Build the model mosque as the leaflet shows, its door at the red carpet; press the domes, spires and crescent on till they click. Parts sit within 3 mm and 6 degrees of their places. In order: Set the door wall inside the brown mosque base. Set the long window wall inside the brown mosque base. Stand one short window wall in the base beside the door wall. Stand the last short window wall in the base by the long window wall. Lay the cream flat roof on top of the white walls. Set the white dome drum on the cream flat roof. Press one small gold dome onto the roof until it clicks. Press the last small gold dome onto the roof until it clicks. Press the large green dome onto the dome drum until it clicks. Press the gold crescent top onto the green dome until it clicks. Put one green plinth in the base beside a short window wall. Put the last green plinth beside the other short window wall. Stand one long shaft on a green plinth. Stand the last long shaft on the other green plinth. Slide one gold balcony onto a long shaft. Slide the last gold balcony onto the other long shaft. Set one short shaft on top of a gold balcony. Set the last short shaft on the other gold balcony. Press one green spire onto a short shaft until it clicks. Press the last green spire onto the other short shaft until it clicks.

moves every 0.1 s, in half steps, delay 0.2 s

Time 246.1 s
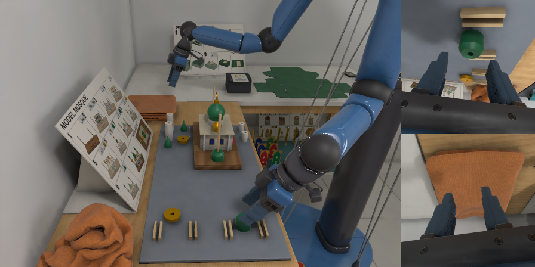C530 R470619546467594493521500402040e569568537 L529634374446583512478499403057e614577426

hold
L501512498
L500524500
L500534500
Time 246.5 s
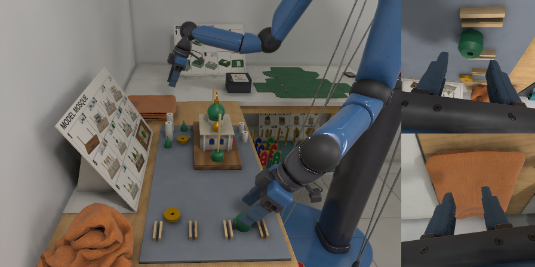C530 R470619546467594493521500402040e569568537 L529635374446583512478499403057e614577426

L500536500
L500528500
L500516500500500500460
L500508500500500500460
